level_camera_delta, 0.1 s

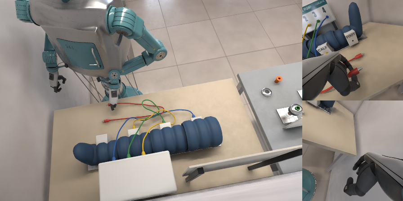R -652 1057 642, 7 99 16, -38 17 -91, 16, tips 17 25 106, 17 69 108, 7 44 74. L -326 1094 512, -32 95 -4, -25 -4 97, 5, tips 18 -33 106, 18 -59 108, 7 -45 63. Base. Camera 1928, -6 90 44, 100 7 0

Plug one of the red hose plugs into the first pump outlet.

R500500500500500500501t499500500i500500500m500500500 L515483492505489503495t501492496i502510495m500500500
